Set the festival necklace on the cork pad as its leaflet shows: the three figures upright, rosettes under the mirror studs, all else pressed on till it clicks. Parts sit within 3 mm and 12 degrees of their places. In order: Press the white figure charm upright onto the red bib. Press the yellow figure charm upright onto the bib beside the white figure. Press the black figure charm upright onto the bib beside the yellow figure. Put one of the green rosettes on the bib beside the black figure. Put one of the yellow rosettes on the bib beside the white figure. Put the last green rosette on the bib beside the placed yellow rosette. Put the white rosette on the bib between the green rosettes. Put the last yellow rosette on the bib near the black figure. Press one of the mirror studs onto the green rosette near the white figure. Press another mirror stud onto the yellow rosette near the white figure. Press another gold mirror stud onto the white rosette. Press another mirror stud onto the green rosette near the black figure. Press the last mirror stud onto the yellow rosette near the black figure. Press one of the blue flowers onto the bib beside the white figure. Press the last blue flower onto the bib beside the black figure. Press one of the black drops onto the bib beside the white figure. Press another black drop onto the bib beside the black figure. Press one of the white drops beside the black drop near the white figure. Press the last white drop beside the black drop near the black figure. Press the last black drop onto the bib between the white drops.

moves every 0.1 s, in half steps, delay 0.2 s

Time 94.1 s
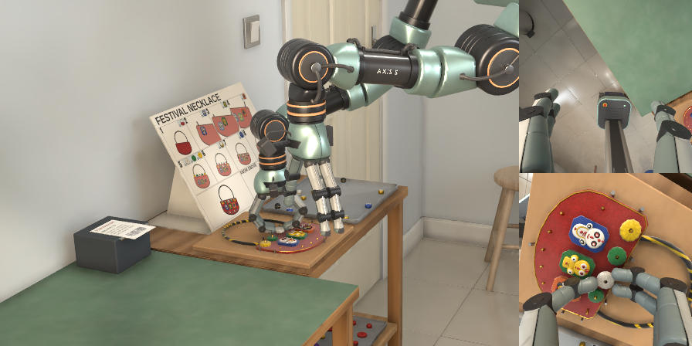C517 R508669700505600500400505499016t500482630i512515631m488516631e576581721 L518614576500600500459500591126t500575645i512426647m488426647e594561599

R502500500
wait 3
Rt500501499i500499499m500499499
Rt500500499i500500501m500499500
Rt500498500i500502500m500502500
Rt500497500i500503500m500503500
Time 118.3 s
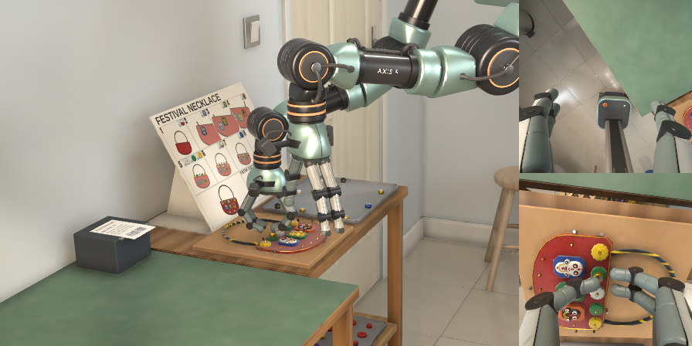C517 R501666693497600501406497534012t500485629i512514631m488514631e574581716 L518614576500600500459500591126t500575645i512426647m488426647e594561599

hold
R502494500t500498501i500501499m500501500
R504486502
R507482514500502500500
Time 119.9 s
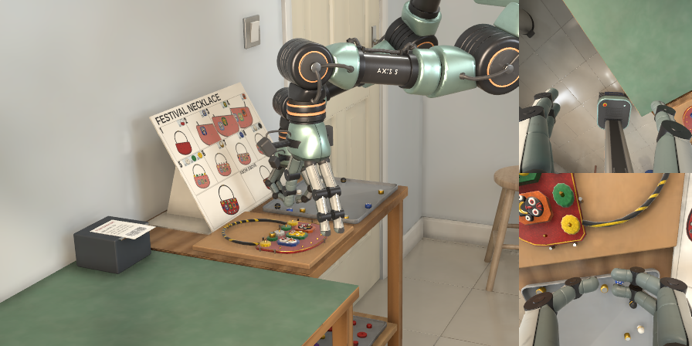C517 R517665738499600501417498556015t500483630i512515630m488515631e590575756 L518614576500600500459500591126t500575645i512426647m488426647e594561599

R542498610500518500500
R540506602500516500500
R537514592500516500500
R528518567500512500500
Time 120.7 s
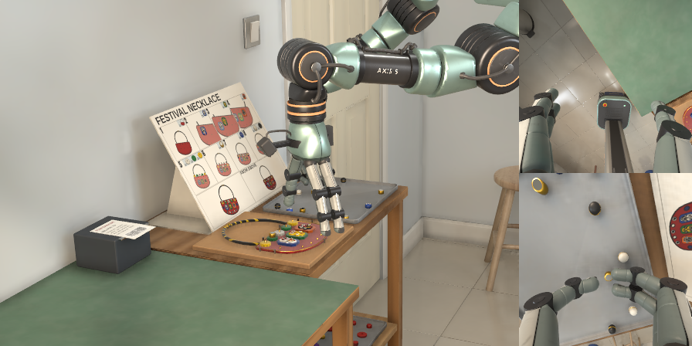C517 R531668776500600500431500573015t500483630i512515630m488515631e594559775 L518614576500600500459500591126t500575645i512426647m488426647e594561599

hold
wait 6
R502496498
hold
hold
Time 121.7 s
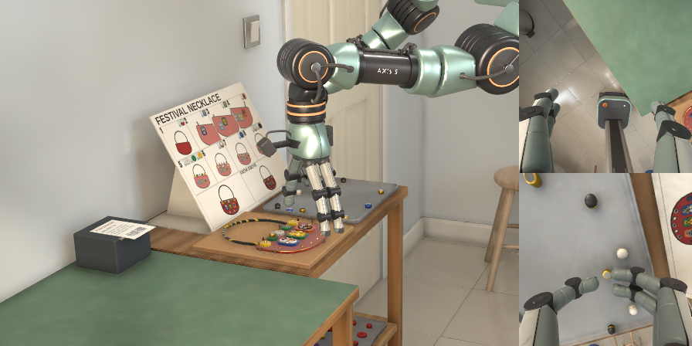C517 R532669777500600500432500573015t500483630i512515630m488515631e594560775 L518614576500600500459500591126t500575645i512426647m488426647e594561599

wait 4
R502506500500502500500
R500516500500506500500
R500520498
R502518498
R504514498
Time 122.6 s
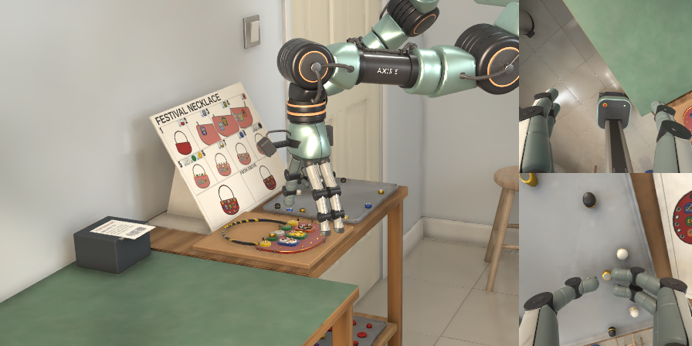C517 R532671777500600500433500574015t500483630i512515630m488515631e593561774 L518614576500600500459500591126t500575645i512426647m488426647e594561599

R504506500
R502500500
hold
hold
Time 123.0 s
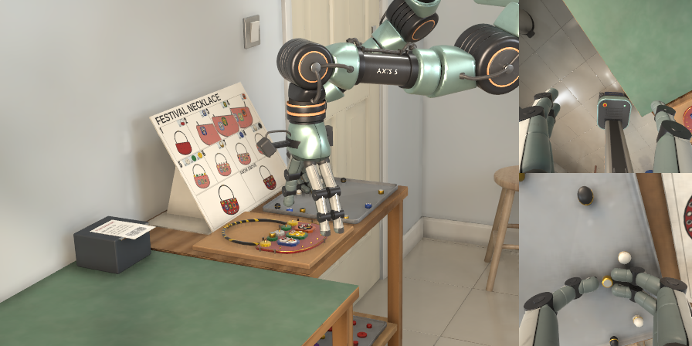C517 R532674777500600500433500575015t500483630i512515630m488515631e592564771 L518614576500600500459500591126t500575645i512426647m488426647e594561599

Rt500506500i500495500m500495500
hold
R502496498i500495500m500495500
R502492500t500504500i500495500m500495500
R502484500t500499500i500499500m500499500
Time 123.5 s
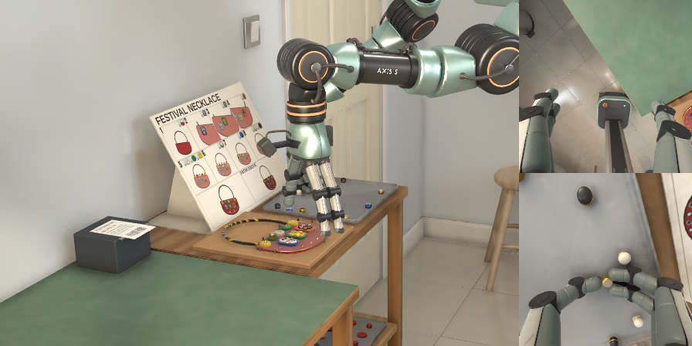C517 R532674777500600500433500575006t500488630i512511631m488511631e592564771 L518614576500600500459500591126t500575645i512426647m488426647e594561599

R502476500t500500498i500499499m500498498
R504476500i500500499m500499498
Rt500503498i500499499m500497498
Ri500499500m500498500
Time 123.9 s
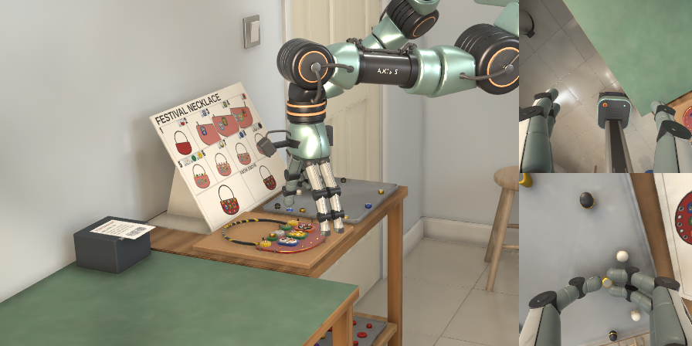C517 R531671777500600500433500575005t500487630i512510630m488510631e593562773 L518614576500600500459500591126t500575645i512426647m488426647e594561599

hold
hold
R502486500t500502500m500498499
R502474496
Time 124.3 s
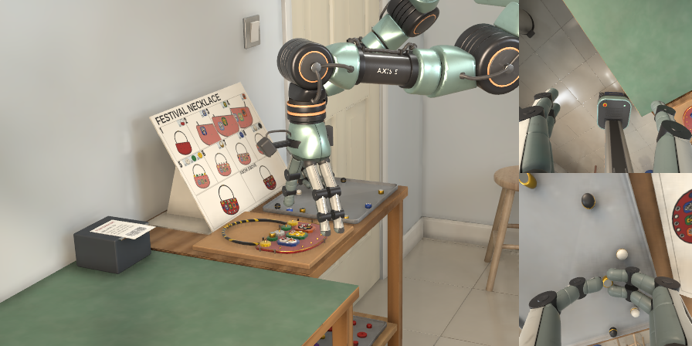C517 R532670777500600500433500575004t500489629i512510631m488510631e593561774 L518614576500600500459500591126t500575645i512426647m488426647e594561599

R497468486500498500500
R492472470500496500500
R483482445500494500500
R476492421500492500500
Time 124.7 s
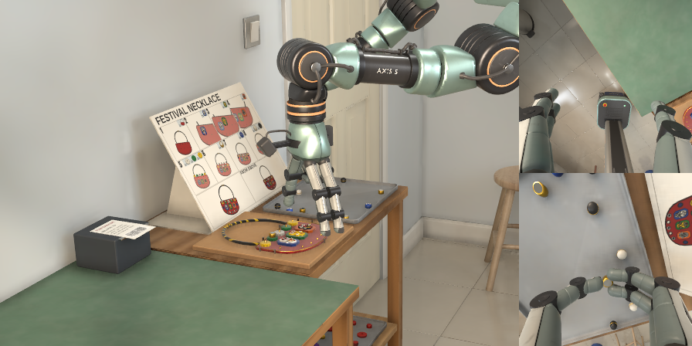C517 R531665775500600500433500574004t500489630i512510631m488510631e594558777 L518614576500600500459500591126t500575645i512426647m488426647e594561599

R469496402500490500500
R466496394500488500500
R466498392500488500500
R466498390500488500500
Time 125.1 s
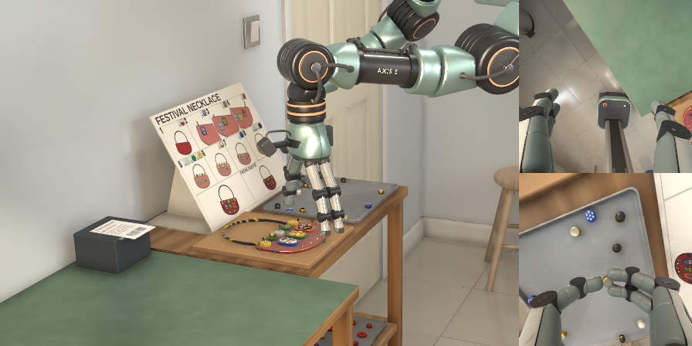C517 R525664759500600500428500570004t500489630i512510631m488510631e593563772 L518614576500600500459500591126t500575645i512426647m488426647e594561599

R466498390500488500500
R466496392500488500500
R466496388500488500500
R466498390500488502500
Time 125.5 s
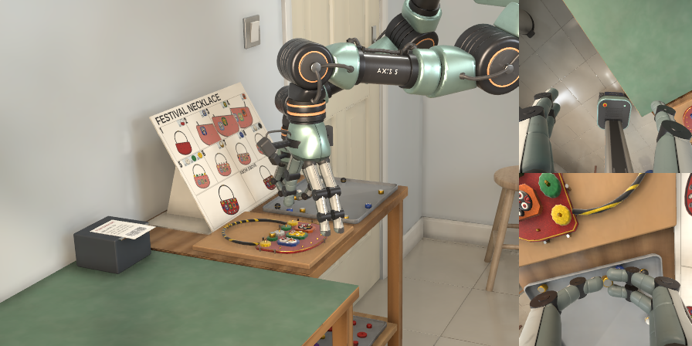C517 R518664736500600500422500563004t500489630i512510631m488510631e590574757 L518614576500600500459500591126t500575645i512426647m488426647e594561599

R466498390500488502500
R466498390500488500500
R466496390500488500500
R464498390500488500500
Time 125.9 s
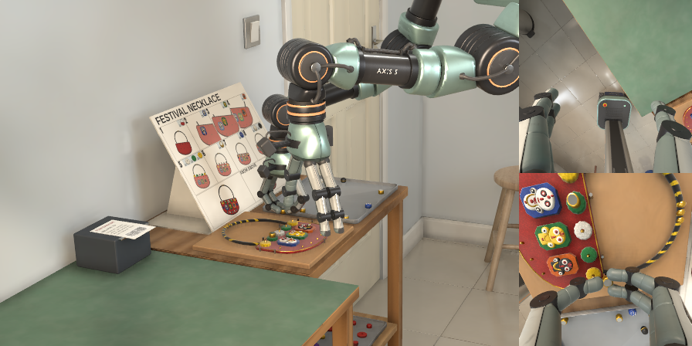C517 R510664714500600500417500556004t500489630i512510631m488510631e584581738 L518614576500600500459500591126t500575645i512426647m488426647e594561599

R466498398500488502500
R471500409500490502500
R483500439500492500500
R492500460
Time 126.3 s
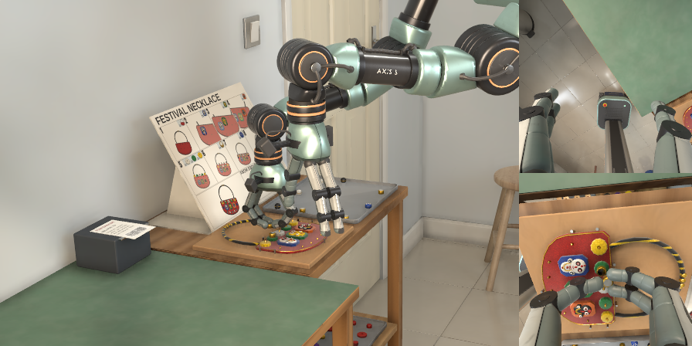C517 R503664692500600500413500549004t500489630i512510631m488510631e575581718 L518614576500600500459500591126t500575645i512426647m488426647e594561599

R497502482
R500504492
R500504498
R502504500
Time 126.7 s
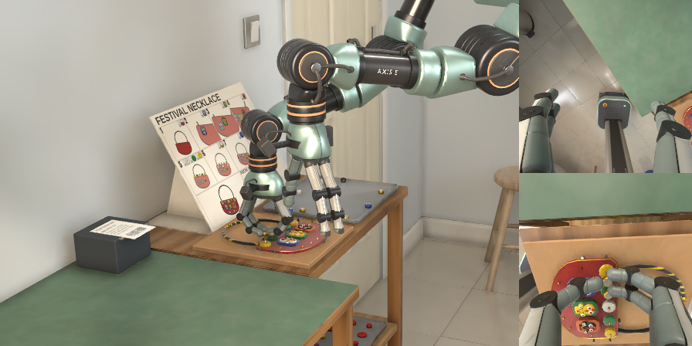C517 R500665684500600500412500547004t500489630i512510631m488510631e571579710 L518614576500600500459500591126t500575645i512426647m488426647e594561599

R502504500
R502504500
hold
hold
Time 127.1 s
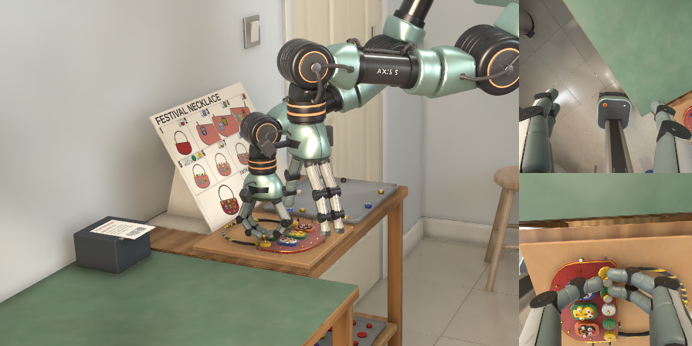C517 R500667684500600500412500547004t500489630i512510631m488510631e570578710 L518614576500600500459500591126t500575645i512426647m488426647e594561599

hold
hold
hold
R504498502
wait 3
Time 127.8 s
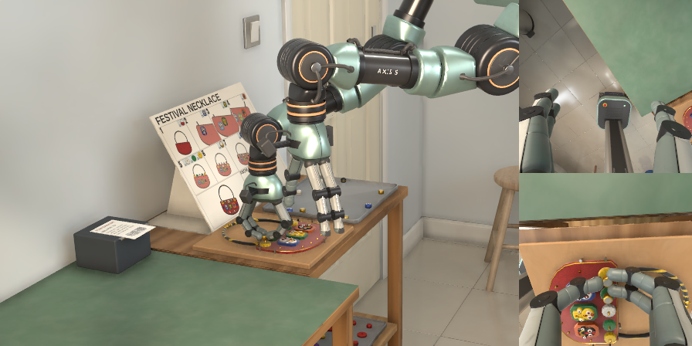C517 R500667684500600500412500547004t500489630i512510631m488510631e570578709 L518614576500600500459500591126t500575645i512426647m488426647e594561599

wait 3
R502500500
hold
R504504498t500501499i500498499m500497498
R504506498
hold
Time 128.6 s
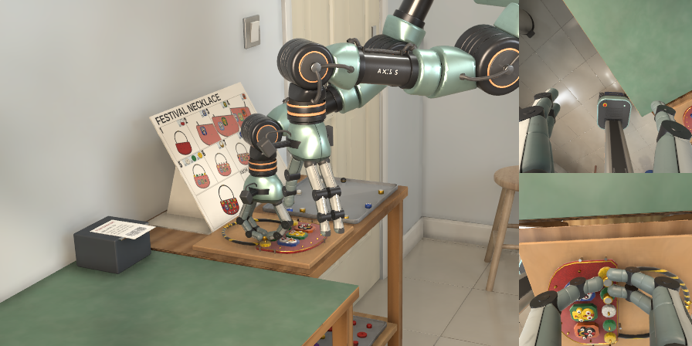C517 R500667684500600500412500547004t500489630i512510631m488510631e570578710 L518614576500600500459500591126t500575645i512426647m488426647e594561599

R502500500
hold
hold
Ri500499500m500498500
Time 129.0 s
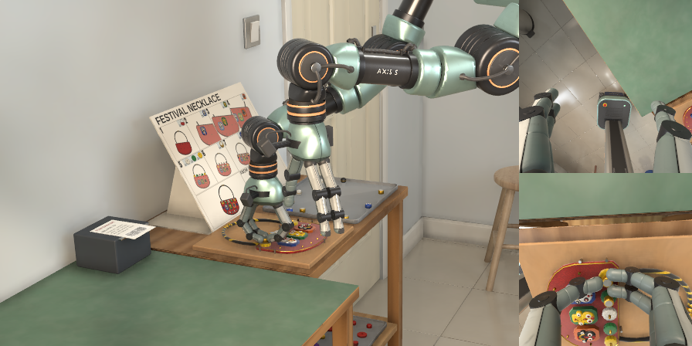C517 R500669684500600500412500547004t500488630i512509630m488509630e569578709 L518614576500600500459500591126t500575645i512426647m488426647e594561599

Rt500501500m500499500
Rt500499500i500501500m500501500
Rt500498500i500502500m500502500
Rt500496500i500504500m500504500
hold
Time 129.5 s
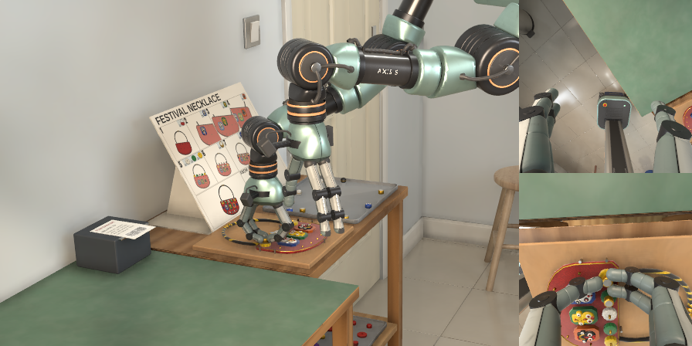C517 R500669684500600500412500547004t500488630i512509631m488510631e569578709 L518614576500600500459500591126t500575645i512426647m488426647e594561599

Rt500498500i500503500
Ri500502500m500502500
R502496500
R502486500
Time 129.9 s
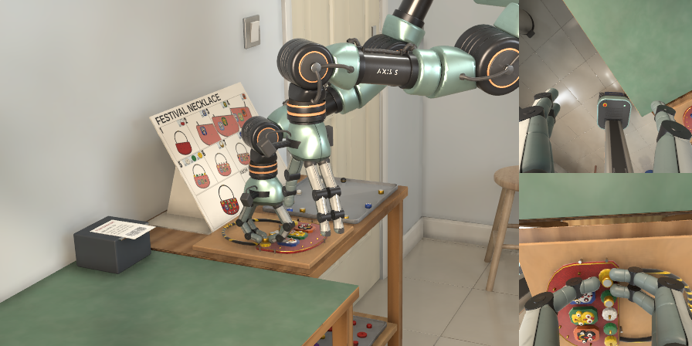C517 R500669684500600500412500547012t500484630i512513630m488513631e569578709 L518614576500600500459500591126t500575645i512426647m488426647e594561599

R500478502
R490480509502500504500
R481492513504500506500
R484504509502500506500
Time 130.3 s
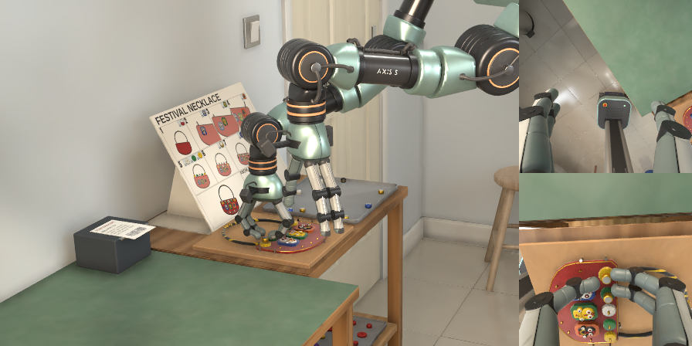C517 R500666684500600500412500547013t500484630i512514631m488514631e570579710 L518614576500600500459500591126t500575645i512426647m488426647e594561599

R494510504
hold
R502502500
hold
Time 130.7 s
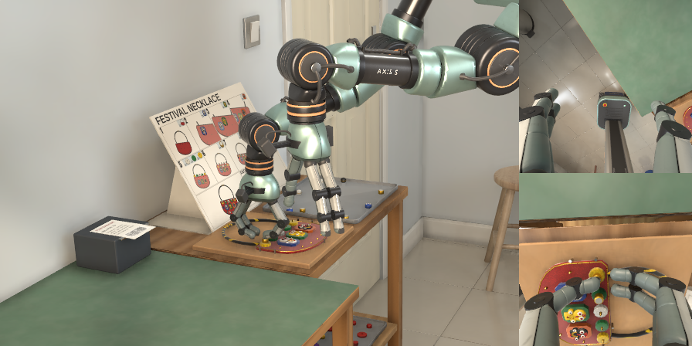C517 R497667686497600501412497547013t500484629i512514631m488514631e569578710 L518614576500600500459500591126t500575645i512426647m488426647e594561599

hold
R502494500t500499501i500501500m500501500
R504486502500498500500
R511482511500494500500
R523484525500490500500
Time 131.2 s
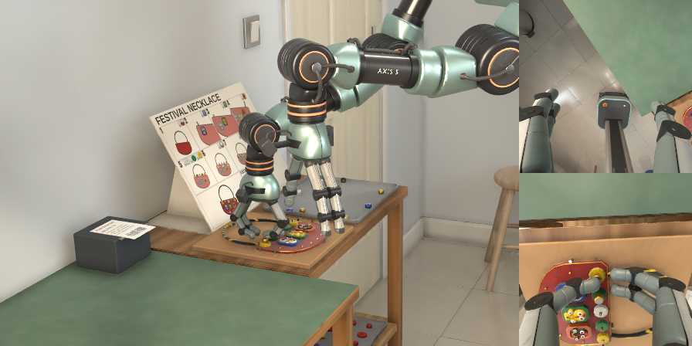C517 R497667686497600501412497547013t500484629i512514631m488514631e569578710 L518614576500600500459500591126t500575645i512426647m488426647e594561599

R545492546500482500500
R562496565500472500500
R575498582500466500500
R581498590500462498500
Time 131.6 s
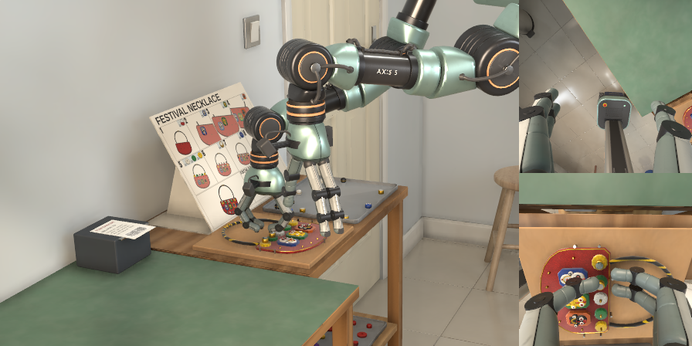C517 R501664690497600501408497540014t500484630i512515631m488515631e575581715 L518614576500600500459500591126t500575645i512426647m488426647e594561599

R581500592500460498500
R581500590500460498500
R583500590500462498500
R583498590500462498500
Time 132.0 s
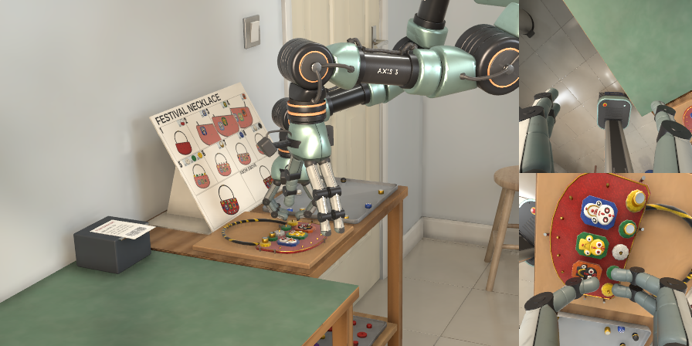C517 R517664708497600500401497515014t500484630i512515631m488515631e591583734 L518614576500600500459500591126t500575645i512426647m488426647e594561599

R585498591500460498500
R583498590500460500500
R583500592500462500500
R581498590500462498500
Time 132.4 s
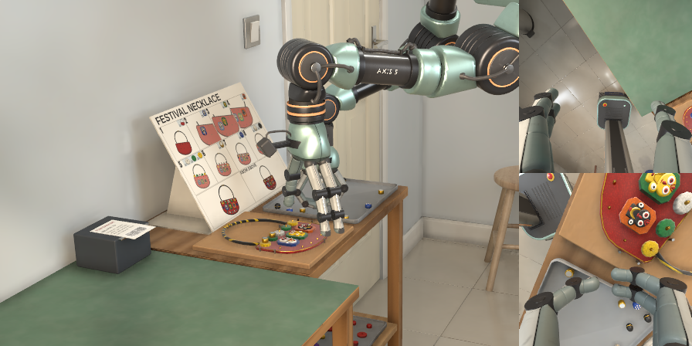C517 R536664729498600500402498483014t500484630i512515631m488515631e606573760 L518614576500600500459500591126t500575645i512426647m488426647e594561599

R581498588500462498500
R581498590500460498500
R583498592502460500500
R583500590502462500500
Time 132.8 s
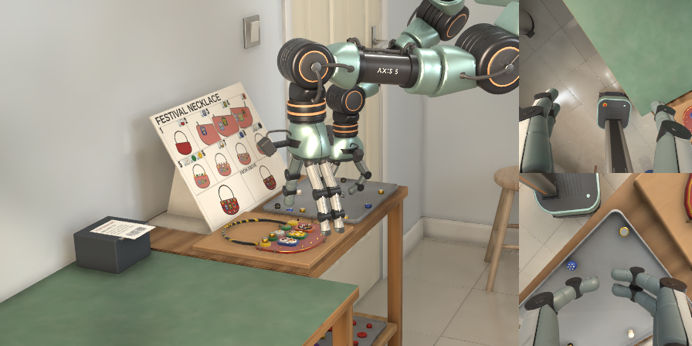C517 R550664746499600499409499460014t500484630i512515631m488515631e611562774 L518614576500600500459500591126t500575645i512426647m488426647e594560599

R576506580500466500500
R570514574500468498500
R551518553500476498500
R534518536502484500500
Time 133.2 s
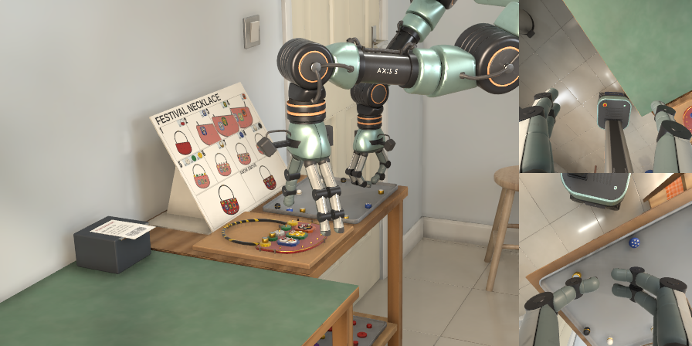C517 R567665764500600500423499436014t500484630i512515631m488515631e613545786 L518614576500600500459500591126t500575645i512426647m488426647e594560599

R517510517
R508504506500498500500
hold
R502498498
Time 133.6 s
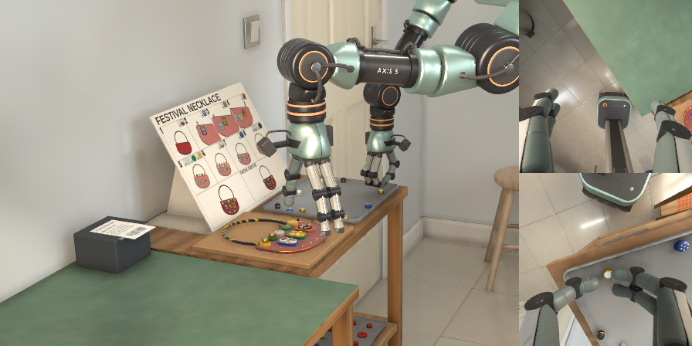C517 R574669772500600500432500427014t500484630i512515631m488515631e616544786 L518614576500600500459500591126t500575645i512426647m488426647e594560599

hold
hold
hold
hold
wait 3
